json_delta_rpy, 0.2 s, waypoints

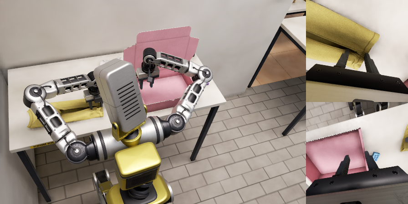R 344 -203 146, 0 0 -100, 6 100 0, 46. L 389 64 26, 0 2 -100, 3 -100 -2, 45. Base. Camera -536 227 1196, 56 -31 -77, -38 -92 9

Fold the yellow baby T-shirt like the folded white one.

{"right": {"position": {"x": 0.0, "y": 0.1, "z": -0.1}}, "left": {"position": {"x": 0.4, "y": -2.3, "z": -12.0}, "rotation": {"roll": 0.7, "pitch": -0.1, "yaw": 0.0}}, "base": {"forward": 0.0, "left": -0.1, "turn_left": 0.0}}
